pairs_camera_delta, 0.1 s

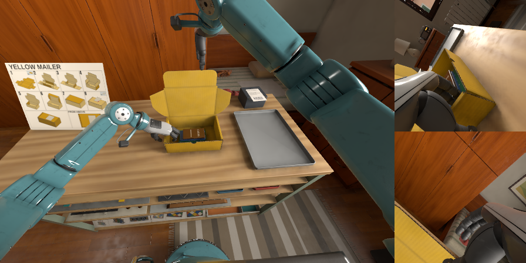R 13 -246 479, -1 55 84, -7 -83 55, 47, tips 15 16 124, 21 78 125, 4 78 125. L -131 33 596, 2 45 89, -99 10 -3, 42, tips 15 -18 124, 21 -75 125, 4 -75 125. Base. Head -4 48. Camera 1331, 0 -67 -74

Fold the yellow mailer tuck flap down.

R: position x=+0 y=+0 z=+1 rotation rx=+0.0 ry=-0.1 rz=+0.0 grip=-1 thumb thumb_x=+0 thumb_y=+0 thumb_z=+0 index index_x=+0 index_y=+0 index_z=+0 middle middle_x=+0 middle_y=+0 middle_z=+0 | L: position x=+0 y=-1 z=+0 grip=+1 thumb thumb_x=+0 thumb_y=+0 thumb_z=+0 middle middle_x=+0 middle_y=+0 middle_z=+0 | base forward=+0 left=+0 turn_left=+0.0
